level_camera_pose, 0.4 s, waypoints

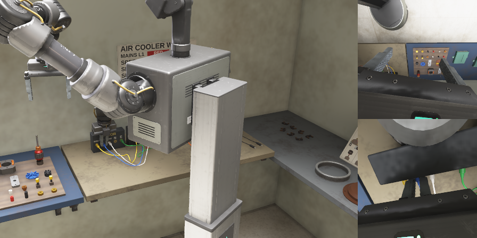R -355 915 1826, -9 98 19, 90 0 44, 11. L -416 463 1267, 0 100 0, -97 0 -22, 110. Base. Camera 969, 1 39 92, 100 -2 0
R411729706491598519590500544011 L396616567500600500403500478110 B500500500

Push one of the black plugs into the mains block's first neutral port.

R411728706491598519590500544021
